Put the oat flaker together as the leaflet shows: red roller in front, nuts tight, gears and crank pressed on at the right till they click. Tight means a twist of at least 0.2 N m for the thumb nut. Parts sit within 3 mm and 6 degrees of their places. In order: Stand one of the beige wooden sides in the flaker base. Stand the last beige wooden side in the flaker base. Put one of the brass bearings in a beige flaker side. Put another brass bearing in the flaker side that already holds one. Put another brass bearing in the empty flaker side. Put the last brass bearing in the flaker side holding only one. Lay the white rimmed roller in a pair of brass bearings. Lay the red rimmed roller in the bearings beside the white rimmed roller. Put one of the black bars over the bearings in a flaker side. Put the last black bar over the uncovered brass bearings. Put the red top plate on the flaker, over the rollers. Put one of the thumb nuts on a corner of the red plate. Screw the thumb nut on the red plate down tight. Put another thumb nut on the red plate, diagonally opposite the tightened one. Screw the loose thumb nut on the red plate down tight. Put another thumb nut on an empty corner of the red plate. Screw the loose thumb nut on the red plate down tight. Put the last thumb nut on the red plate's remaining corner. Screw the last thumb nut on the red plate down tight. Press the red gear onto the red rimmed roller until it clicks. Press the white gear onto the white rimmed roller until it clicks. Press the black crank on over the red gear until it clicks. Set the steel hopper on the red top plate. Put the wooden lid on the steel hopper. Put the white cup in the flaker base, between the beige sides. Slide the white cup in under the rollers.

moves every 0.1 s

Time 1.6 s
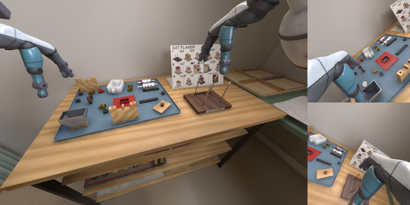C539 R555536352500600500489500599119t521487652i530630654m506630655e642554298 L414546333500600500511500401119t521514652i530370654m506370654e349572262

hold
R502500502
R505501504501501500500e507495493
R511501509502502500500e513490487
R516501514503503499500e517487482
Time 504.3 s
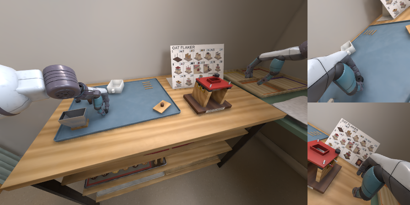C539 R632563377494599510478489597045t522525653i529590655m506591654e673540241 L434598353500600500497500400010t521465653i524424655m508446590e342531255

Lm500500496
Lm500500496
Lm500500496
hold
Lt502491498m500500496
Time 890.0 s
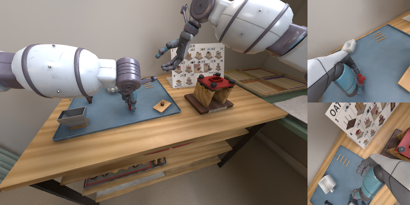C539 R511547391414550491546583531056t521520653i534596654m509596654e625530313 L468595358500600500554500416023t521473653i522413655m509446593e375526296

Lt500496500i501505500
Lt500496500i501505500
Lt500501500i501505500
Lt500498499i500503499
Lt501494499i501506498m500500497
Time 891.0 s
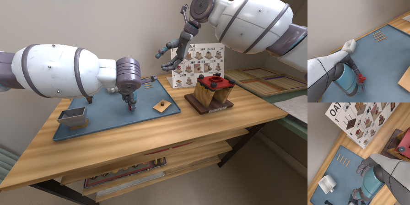C539 R511547391414550491546583531056t521520653i534596654m509596654e625530313 L468595358500600500554500416016t521469653i523419654m509446587e375526296

Lt501491498m500500496
Lm500500496
Lm500500496
hold
L500499501m500499497
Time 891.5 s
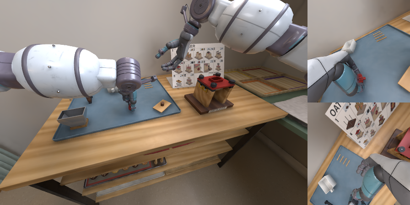C539 R511547391414550491546583531056t521520653i534596654m509596654e625530313 L468595358500600500554500416015t522468653i523419654m509446581e375526296

L500497501
L500495501
L499493500
L499492500
L500491499
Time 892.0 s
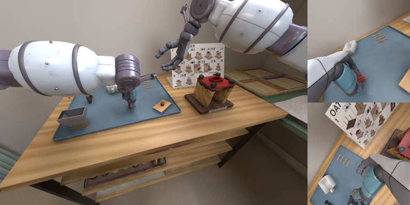C539 R511547391414550491546583531056t521520653i534596654m509596654e625530313 L468592358500600500554500416016t522468653i523419654m509445579e375525296

L500491500
L500492500
L500495501
L501497501
L501498501
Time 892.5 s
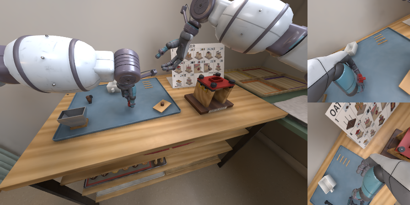C539 R511547391414550491546583531056t521520653i534596654m509596654e625530313 L468589359501600500554500416016t522468653i523419654m509445579e375523295

hold
hold
hold
hold
Re501497498 L500498500
L499495501500501499500
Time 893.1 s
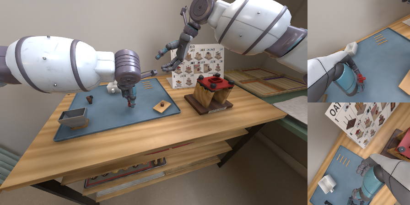C539 R510549391414550491545583531056t521520653i534596654m509596654e625532313 L468590359501600500554500416016t522468653i523419654m509445579e375525296

L499490502501502498500
L498490501501502497500
L498483504502502496500
L498481505502502495500
L498481505502502495500
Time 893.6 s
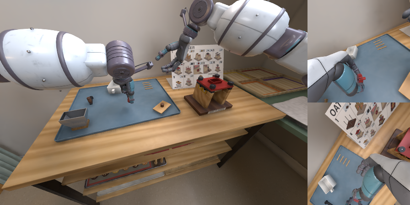C539 R510549392414550491545583531056t521520653i534596654m509596654e625532313 L468583361507600503550499414016t522468653i523419654m509445579e371523292

L498483505502502494500
L498487505502503493500
L497489505502504492500
L498490505503504492500
L499490505503504492500
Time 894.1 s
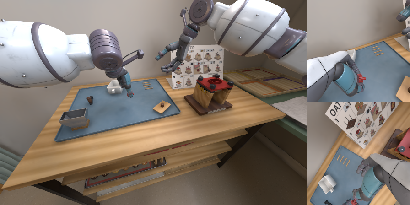C539 R510549392414550491546583531056t521520653i534596654m509596654e625532313 L468576364520598506545497411016t522468653i523419654m509445579e365525287

R499500499500500501500 L499491505503504491500t502492498m500499499
R497501499 L497491505503504491500e487504486
R494503499499500502500 L496491506503503491500
R490503498498500502500 L496490506503503491500
R488503498498501503500 L497491507503504491500
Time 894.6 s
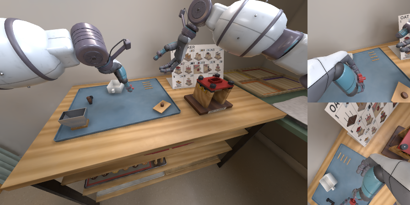C539 R507549390413548490543585530056t521520653i534596654m509596654e625533314 L467570367535593509538495408017t522468653i523419654m509444578e358527280

R485505497498501503500e496502503 L497493507503504492500
R485506497498501503500 L498493507503504492500
R485504497498500504500 L497493507503504491500
R485504497498500504500 L497494507503504491500
R485504497498501504500 L497494507503504491500
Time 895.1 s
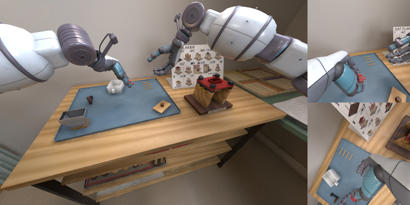C539 R499551389410542489538589526056t521520653i534596654m509596654e622535315 L466566371549586511530495405017t522468653i523419654m509444578e353532274

R485505496498501503500 L497494507503504491500
R486506496498501503500 L496494507503504492500
R485505496498500504500 L496494508503504492500
R485505497498500504500e496503503 L496496508503503491500
R484505498498501504500 L496497509503503491500e493508491
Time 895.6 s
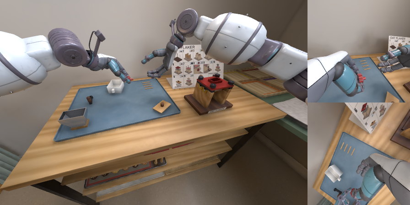C539 R491553387407536489533592522056t521520653i534596654m509596654e620537317 L465563375562578511523496403017t522468653i523419654m509444578e349537269

R483505498498501503500 L495497508503504491500
R484506496498501503500 L496497509503504491500
R484506496499501504500 L496498509503504491500
R485507496498500504500 L497498509503504492500
R486506497498500504500 L496498509503503492500
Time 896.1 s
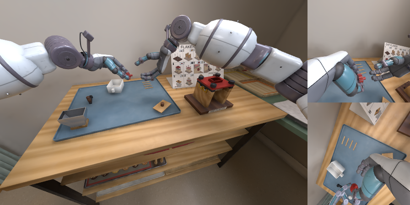C539 R482556385405529489527594519056t521520653i534596654m509596654e617540319 L463560379574567510515498401017t522468653i523419654m509444578e347540266

R488504497498501503500 L496500508503503492500
R490504497499501502500 L496500507503503493500
R493502497499500502500 L497500505502502495500
R495501498 L499499503501501497500
L500500502
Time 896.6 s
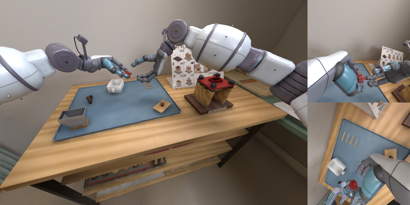C539 R478557383404526489524596517056t521520653i534596654m509596654e615543320 L462559382580560509511500401017t522468652i523419654m509444578e347544265

hold
hold
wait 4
R499500500
R498500500
R497501500e499497500
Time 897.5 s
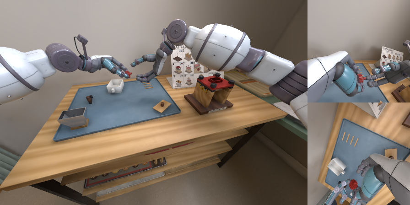C539 R478557384404526489524596517056t521520653i534596654m509596654e614543321 L462560382580560509511500401017t522468652i523419654m509444578e347545265

R496502500
R495502500
R495504499
R494502500
R494502500
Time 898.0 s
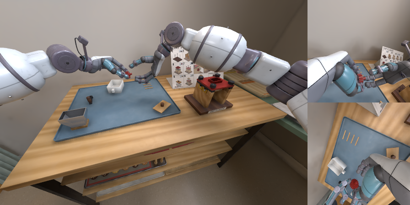C539 R475559384404526489524596517056t521520653i534596654m509596654e613543321 L462560382580560509511500401017t522468652i523419654m509444578e347545265

R495502500
R495503499
R495502499
R495502500
R495502500 Lt500492499
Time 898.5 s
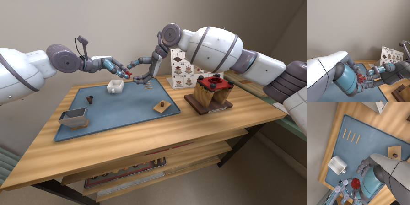C539 R472560383404526489524596517056t521520653i534596654m509596654e611544322 L462560382580560509511500401017t522468653i523419654m509444578e347545265

R495502500
R495502499
R495502499
R494502499
R494501499
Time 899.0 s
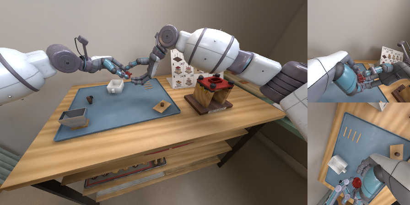C539 R469561383404526489524596517056t521520653i534596654m509596654e609544323 L462560382580560509511500401017t522468653i524419654m509444578e347545265

R495501499
R495501499
R496501499
R497501499
hold
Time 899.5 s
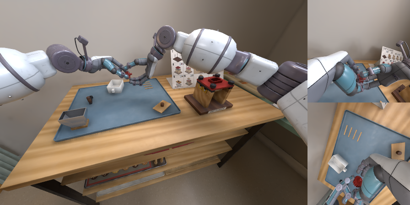C539 R467561382404526489524596517056t521520653i534596654m509596654e608544324 L462560382580560509511500401017t522468653i524419654m509444578e347545265

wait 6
R500501501t501504500i500497500m500497500
R499501501t501506500i500496500m500495500
R499501501i500496500m500495500
Rt500504500i500496500m500495500
Rt500503500i500496500m500495500
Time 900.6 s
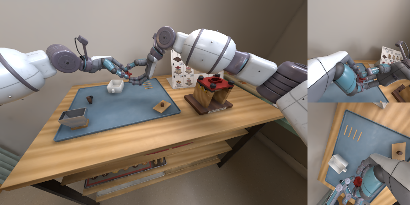C539 R467562383404526489524596517045t522526653i534592654m509591654e607545324 L462560382580560509511500401017t522468653i524419654m509444578e347545265

Rt500503500i500496500m500495500
Rt500503500i500496500m500495500
Rt500504500i500496500m500495500
Ri500496500m500495500
Rt500504500i500496500m500495500
